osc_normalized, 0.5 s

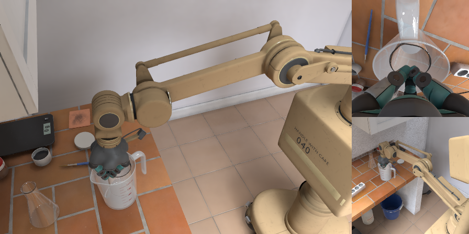R 840 -68 135, 13 1 -99, 18 98 3, 0, tips 0 -9 119, 7 4 118, -13 7 122. Camera 833 453 801, -24 -69 -69, -94 33 0

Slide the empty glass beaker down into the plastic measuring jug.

[-0.004, -0.004, -0.079, 0.000, 0.000, 0.000, 1.00, 0.000, 0.000, 0.000, 0.000, 0.000, 0.000, 0.000, 0.000, 0.000]
